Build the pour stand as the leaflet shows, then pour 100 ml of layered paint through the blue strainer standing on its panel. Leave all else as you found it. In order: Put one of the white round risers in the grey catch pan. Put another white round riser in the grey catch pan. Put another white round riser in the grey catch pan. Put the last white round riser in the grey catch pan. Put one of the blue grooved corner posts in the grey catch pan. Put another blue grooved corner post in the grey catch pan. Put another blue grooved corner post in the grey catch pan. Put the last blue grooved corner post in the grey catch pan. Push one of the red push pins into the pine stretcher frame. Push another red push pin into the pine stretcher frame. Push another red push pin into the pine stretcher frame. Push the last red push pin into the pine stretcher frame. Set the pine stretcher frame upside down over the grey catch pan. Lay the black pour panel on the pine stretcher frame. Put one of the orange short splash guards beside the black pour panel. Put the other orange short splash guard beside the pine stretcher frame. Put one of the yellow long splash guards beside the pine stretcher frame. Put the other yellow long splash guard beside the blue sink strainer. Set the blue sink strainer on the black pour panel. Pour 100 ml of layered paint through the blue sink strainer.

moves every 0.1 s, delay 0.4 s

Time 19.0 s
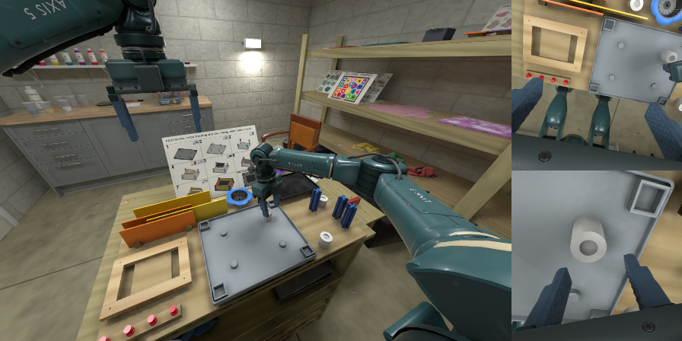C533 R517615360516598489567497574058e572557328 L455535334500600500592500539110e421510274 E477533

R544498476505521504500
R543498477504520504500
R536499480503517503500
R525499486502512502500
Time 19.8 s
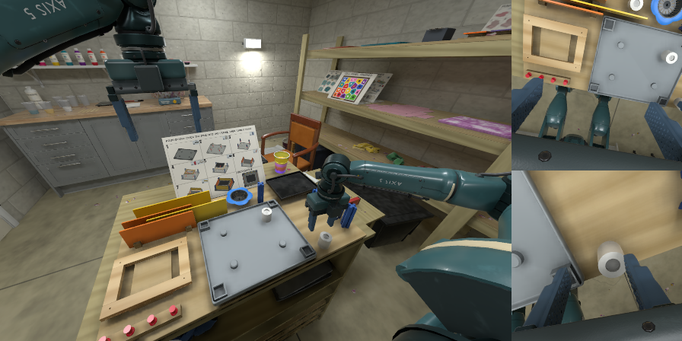C533 R554613340501600500598499522058e615550299 L455535334500600500592500539110e421510274 E477533

hold
R500504500
R500511500
R500518499
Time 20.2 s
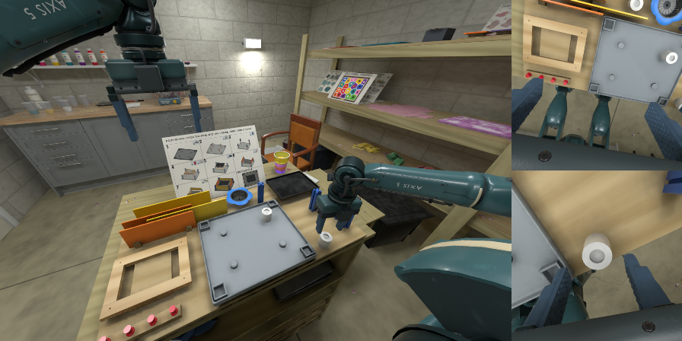C533 R558613338500600501599500515058e618548294 L455535334500600500592500539110e421510274 E477533

R501524499
R501524500
R500518500
R499510500
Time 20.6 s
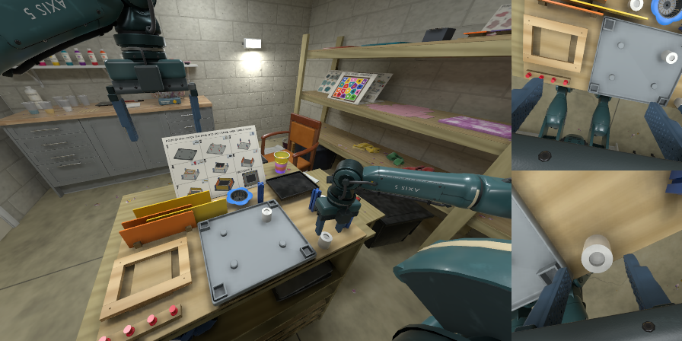C533 R558616338500600501599500516058e618548294 L455535334499600500592500539110e421510274 E477533

R500504500
hold
hold
R500500500500500500466
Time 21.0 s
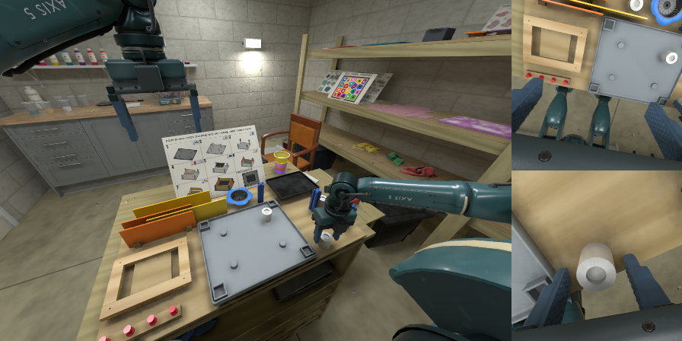C533 R558625337500600500599500516058e617550296 L455535334499600500592500539110e421510274 E477533

hold
hold
hold
hold
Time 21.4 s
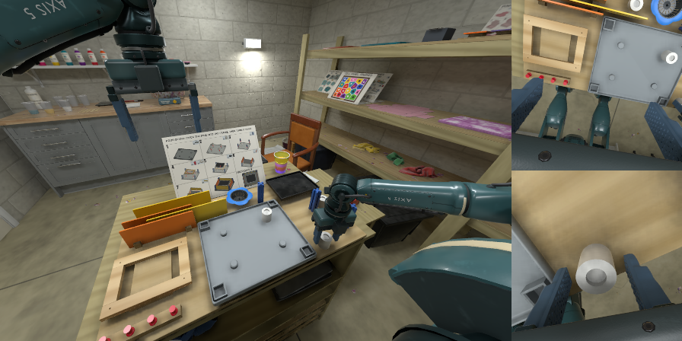C533 R558626337500600501599500516057e617550296 L455535334499600500592500539110e421510274 E477533

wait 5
R499494500
R496487499
R486481498
R473477496
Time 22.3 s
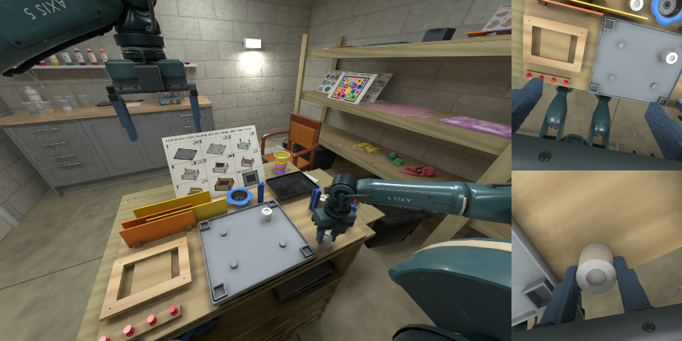C533 R558626337500600501599500516037e617550296 L455535334499600500592500539110e421510274 E477533

R460481494e482504525
R451487493e473507533
R449494493e468513534
R451500493e467514531
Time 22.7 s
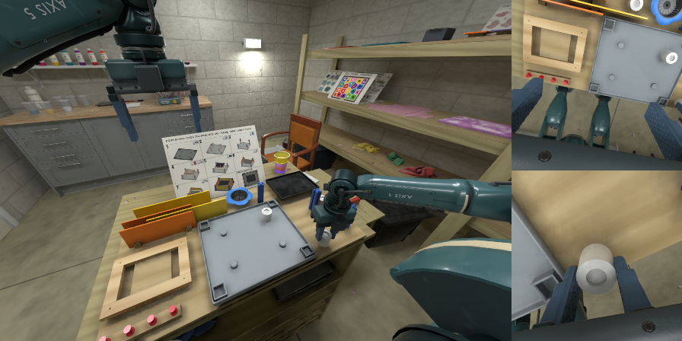C533 R555621337500600501599500516037e616550297 L455535334499600500592500539110e421510274 E477533

R462504495
R475505496
R488504498
hold
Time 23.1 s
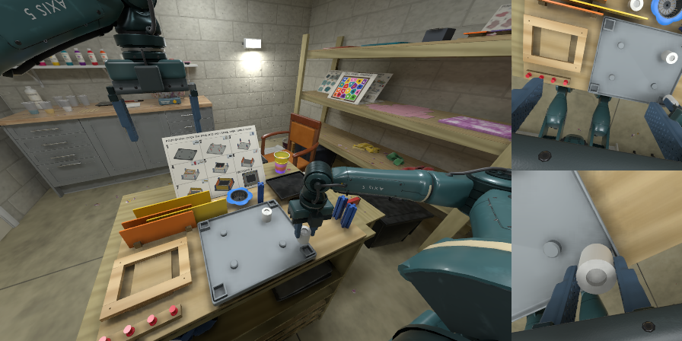C533 R535615334500600500599500516037e606554309 L455535334499600500592501539110e421510274 E477533

R500500500
hold
hold
R500502503
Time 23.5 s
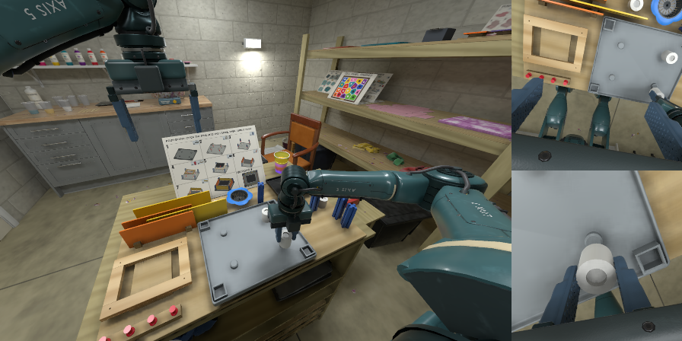C533 R523617332500600500599500516037e596557317 L455535334499600500592500539110e421510274 E477533

R499505507
R499508508
R499510507
R499512504
R500512501
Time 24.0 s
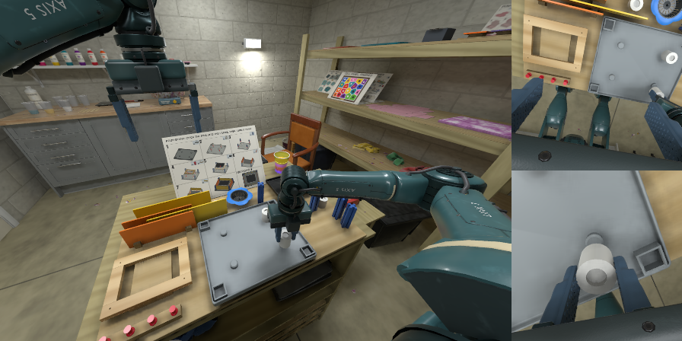C533 R523617333500600500599500515037e596557317 L455535334499600500592500539110e421510274 E477533

R500509500
R500506500
hold
hold
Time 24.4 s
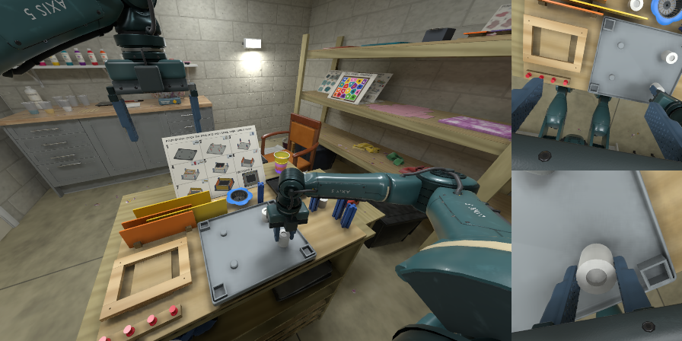C533 R523621336500600500599500516037e595559317 L455535334499600500592500539110e421510274 E477533

R500501500500500500518
hold
hold
hold
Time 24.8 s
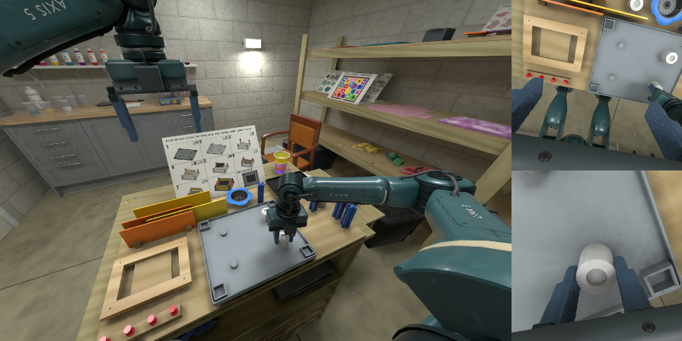C533 R523624336500600500599500516037e595560317 L455535334499600500592500539110e421510274 E477533

R500499500
hold
R500497500
R501491500
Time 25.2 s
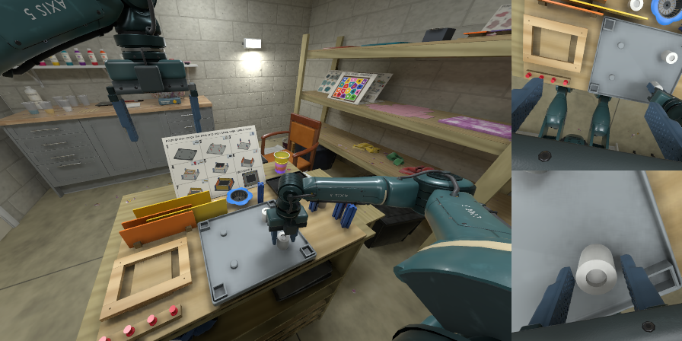C533 R523624336500600500599500516054e595560317 L455535334499600500592500539110e421510274 E477533

R502482502500501500503
R507472507499504500500
R513465513499506501500
R520465520498509501500
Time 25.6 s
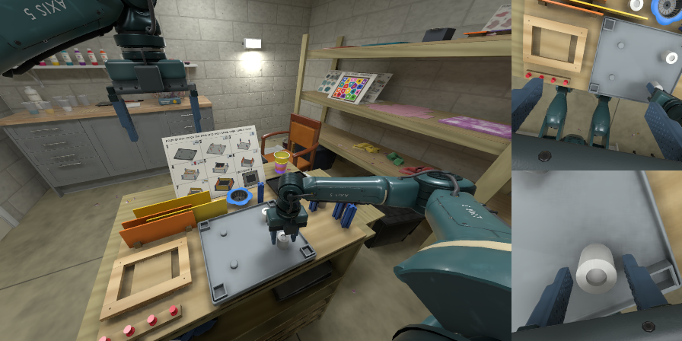C533 R523624336500600500599500516055e595560317 L455535334499600500592500539110e421510274 E477533

R526469526497512501500
R531475532496515501500
R535483534495516501500
R536489535495517501500
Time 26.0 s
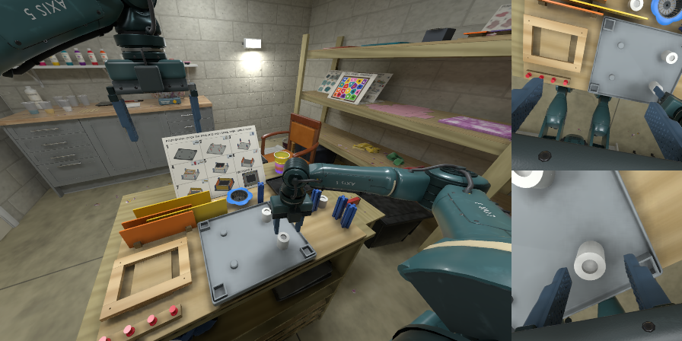C533 R526612339499600500599501510058e598556316 L455535334500600500592500539110e421510274 E477533

R537491537496517501500
R537492537496517500500e498493503
R536492537495517500500
R536492537495517500500
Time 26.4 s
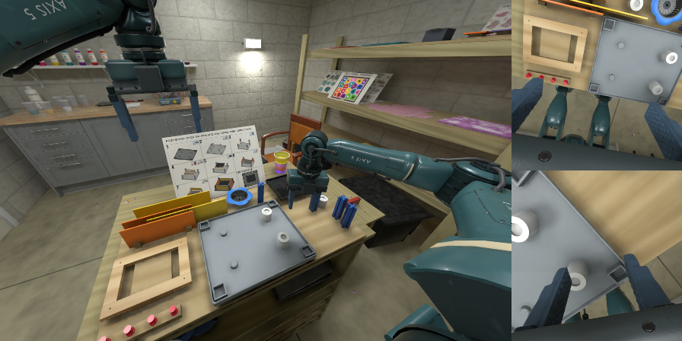C533 R539601352496600494599503489058e602552313 L455535334500600500592500539110e421510274 E477533

R536493536496517500500
R532500533497515500500
R525510527497512500500
R516527516498507500500
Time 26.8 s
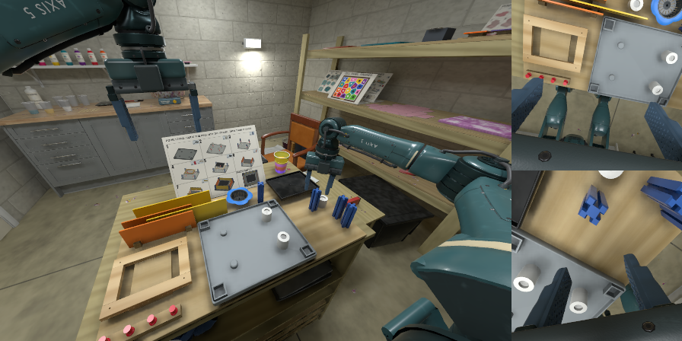C533 R556597368493599488593502463058e602549313 L455535334500600500592500539110e421510274 E477533

R507539507500503499500
R502536502
R500525501
R499513500
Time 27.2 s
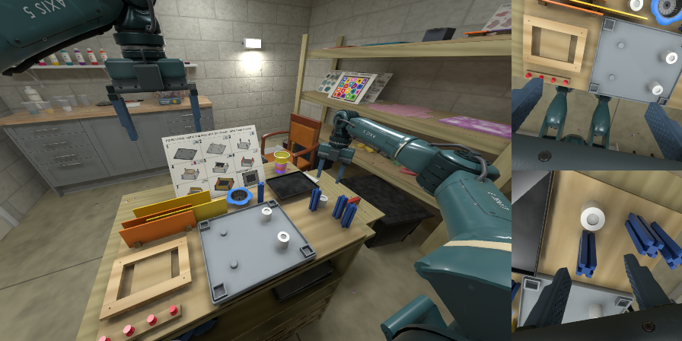C533 R569597382487598483582501443058e595549319 L455535334499600500592500539110e421510274 E477533

R500505500500500500500
hold
hold
R498506499
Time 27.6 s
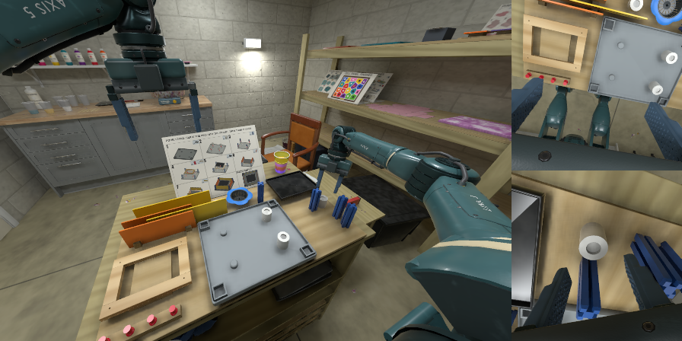C533 R571611384488598483581500441058e593554320 L455535334499600500592500539110e421510274 E477533

R497514499
R497522499
R498526499
R498522499
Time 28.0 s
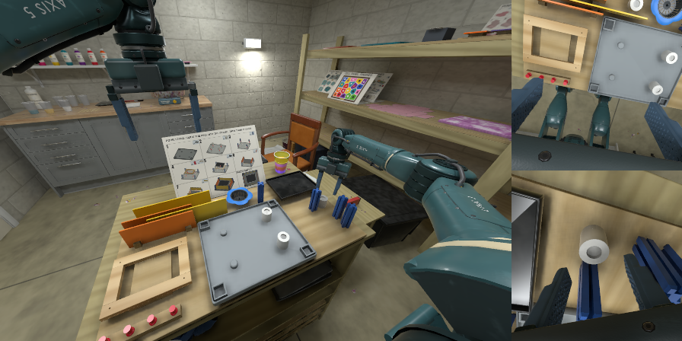C533 R571612384488598483581500441058e593554320 L455535334499600500592500539110e421510274 E477533

R499514499
R500507500
hold
R500500500
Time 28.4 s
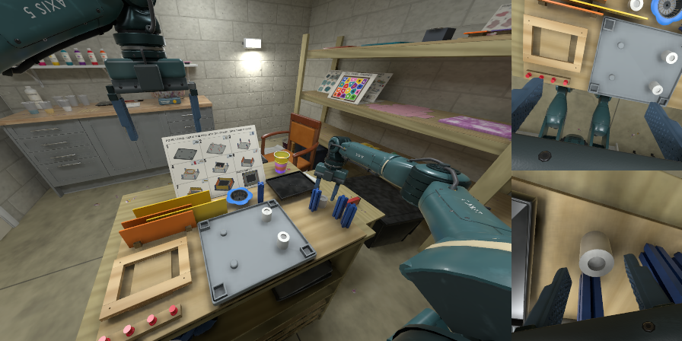C533 R570621383488598483581500441058e592557320 L455535334499600500592500539110e421510274 E477533

R500500500500500500466
hold
R500500500
hold
